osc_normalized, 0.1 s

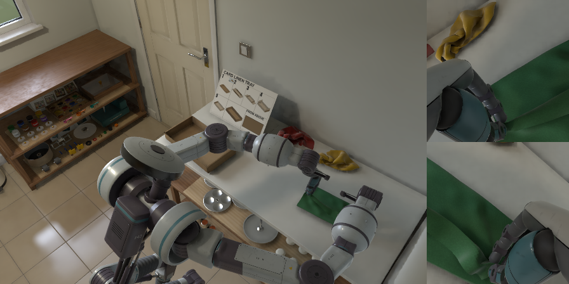R 762 -589 858, -31 -5 -95, 94 15 -32, 0, tips 23 50 151, 30 71 153, 6 70 153. L 756 -349 875, -31 -5 -95, -94 -13 32, 0, tips 22 -52 151, 30 -69 154, 6 -66 153. Base. Camera -260 -816 2293, 47 53 -71, 71 -70 -6

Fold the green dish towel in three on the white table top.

[0.016, 0.000, -0.012, 0.000, 0.021, -0.013, 1.00, 0.000, 0.000, 0.000, 0.000, 0.000, 0.000, 0.000, 0.000, 0.000, 0.031, 0.007, -0.029, -0.006, 0.017, 0.001, 1.00, 0.000, 0.000, 0.000, 0.000, 0.000, 0.000, 0.000, 0.000, 0.000, 0.000, 0.000, 0.000]
